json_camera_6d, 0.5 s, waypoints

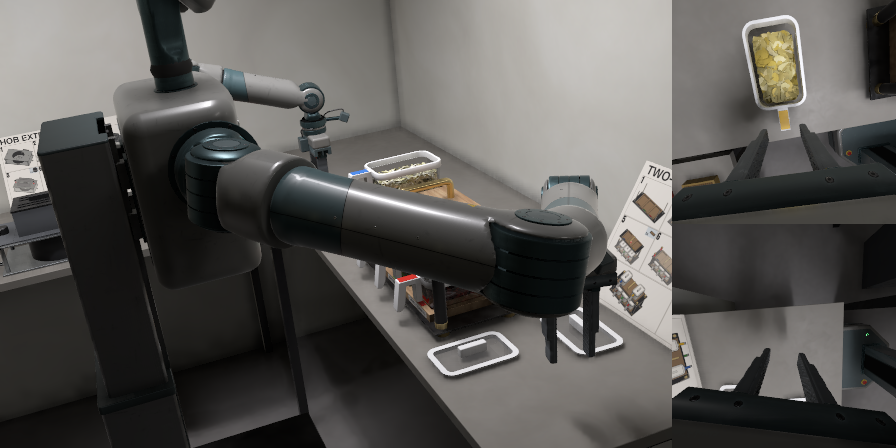R 373 201 1187, 13 91 39, -99 16 -4, 50. L -35 -90 2029, 13 91 39, 28 34 -90, 58. Base. Camera 820, -12 -91 -39
{"right": {"position": [0.373, 0.201, 1.187], "rotation": [0.101, 0.376, -0.921, -0.987, 0.156, -0.044], "gripper": 0.050}, "left": {"position": [-0.035, -0.090, 2.029], "rotation": [0.953, -0.221, 0.210, 0.277, 0.342, -0.898], "gripper": 0.058}, "base": [0.000, 0.000, 0.000]}

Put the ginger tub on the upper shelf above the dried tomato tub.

{"right": {"position": [0.373, 0.201, 1.187], "rotation": [0.101, 0.377, -0.921, -0.987, 0.155, -0.045], "gripper": 0.050}, "left": {"position": [-0.026, -0.017, 2.056], "rotation": [0.950, -0.222, 0.218, 0.286, 0.345, -0.894], "gripper": 0.058}, "base": [0.000, 0.000, 0.000]}
